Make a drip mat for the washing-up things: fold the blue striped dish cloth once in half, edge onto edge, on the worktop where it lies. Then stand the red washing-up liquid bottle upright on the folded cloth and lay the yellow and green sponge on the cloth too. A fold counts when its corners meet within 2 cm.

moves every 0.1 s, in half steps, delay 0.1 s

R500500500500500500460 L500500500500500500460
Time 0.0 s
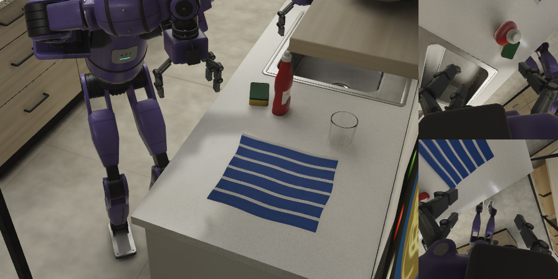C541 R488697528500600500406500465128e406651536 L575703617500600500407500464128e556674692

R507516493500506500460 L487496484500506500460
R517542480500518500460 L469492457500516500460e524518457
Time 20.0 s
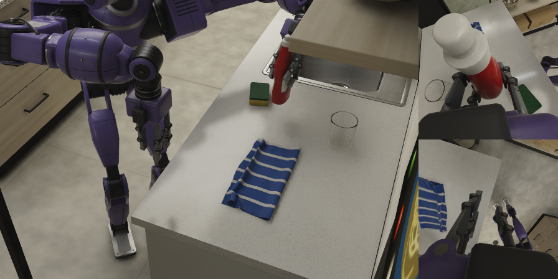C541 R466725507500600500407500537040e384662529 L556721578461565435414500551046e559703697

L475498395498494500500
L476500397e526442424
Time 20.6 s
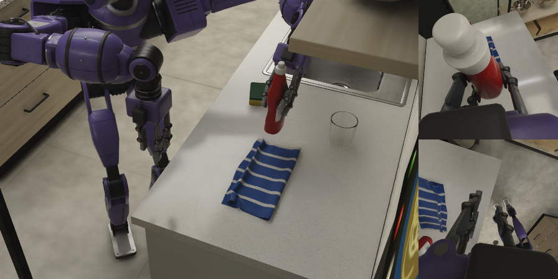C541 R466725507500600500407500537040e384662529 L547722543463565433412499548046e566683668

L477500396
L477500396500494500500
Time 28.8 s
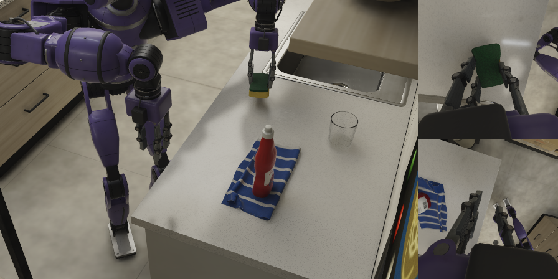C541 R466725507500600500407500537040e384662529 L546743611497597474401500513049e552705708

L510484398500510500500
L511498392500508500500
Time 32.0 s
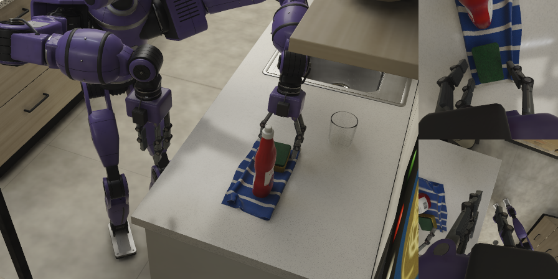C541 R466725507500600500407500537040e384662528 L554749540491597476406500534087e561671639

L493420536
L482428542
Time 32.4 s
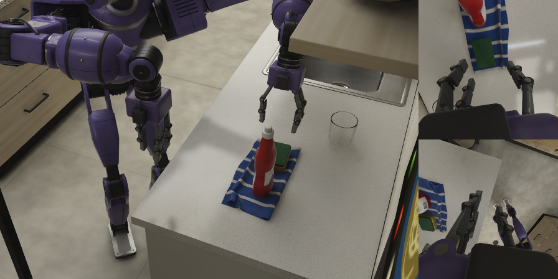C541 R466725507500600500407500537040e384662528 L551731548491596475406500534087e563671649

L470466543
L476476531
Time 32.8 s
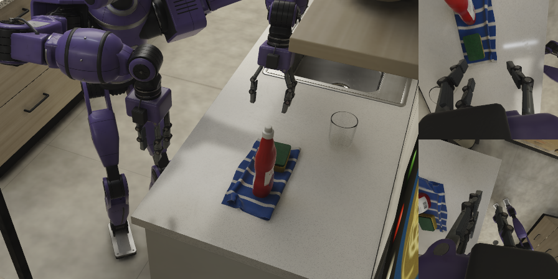C541 R466725507500600500407500537040e384662528 L545724557491596475406500534086e563672655

hold
L500500500
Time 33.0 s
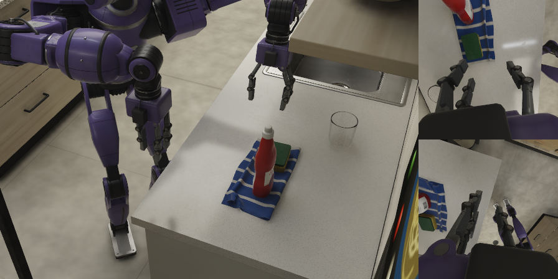C541 R466725507500600500407500537040e384662528 L545724557491597476406500534086e563672655

hold
hold
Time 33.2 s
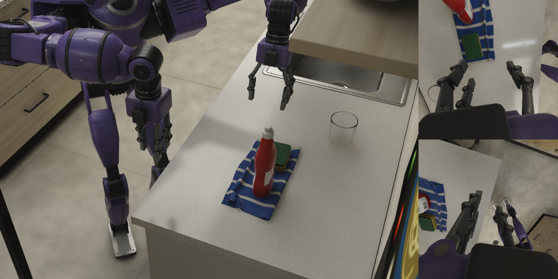C541 R466725507500600500407500537040e384662528 L545724557491597476406500534086e563672655

hold
hold
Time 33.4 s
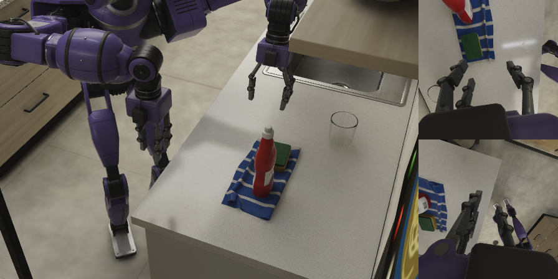C541 R466725507500600500407500537040e384662528 L545724558491597476406500534086e563672655

hold
hold
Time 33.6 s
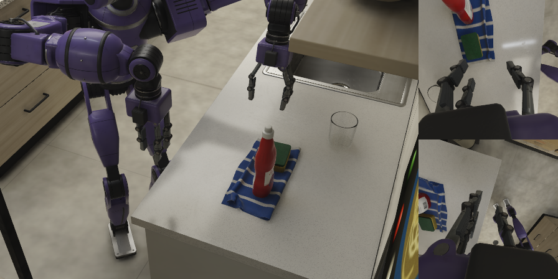C541 R466725507500600500407500537040e384662528 L545724557491597476406500534086e563672655

hold
hold
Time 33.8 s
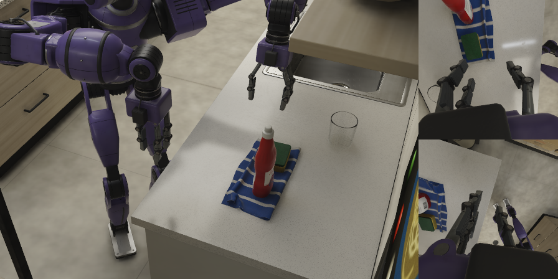C541 R466725507500600500407500537040e384662528 L545724557491597476406500534086e563672655

done
